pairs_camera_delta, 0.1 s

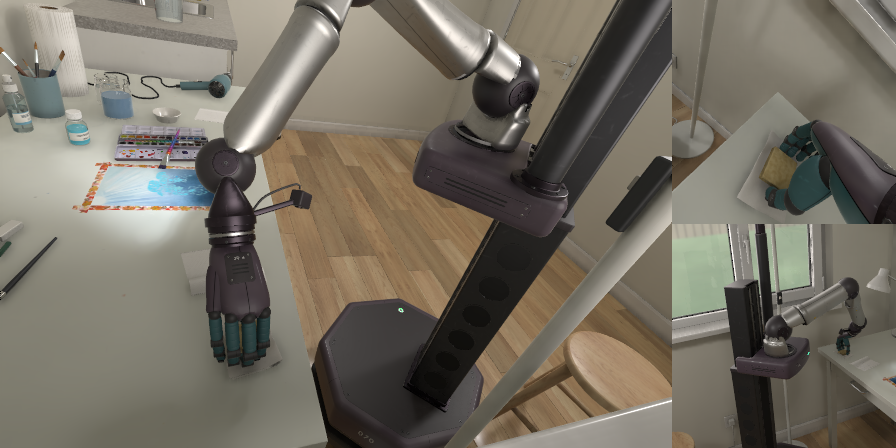R -127 157 507, -19 80 57, 39 60 -70, 52, tips 15 14 124, 21 81 125, 4 81 125, -12 81 121, -28 82 109. Camera 457, 19 -80 -57

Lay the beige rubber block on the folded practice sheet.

position x=+2 y=-8 z=-6 grip=+3 thumb thumb_x=+0 thumb_y=-3 thumb_z=+0 index index_x=+0 index_y=+1 index_z=+0 middle middle_x=+0 middle_y=+2 middle_z=+0 ring ring_x=+0 ring_y=+2 ring_z=+0 little little_x=+0 little_y=+3 little_z=+0
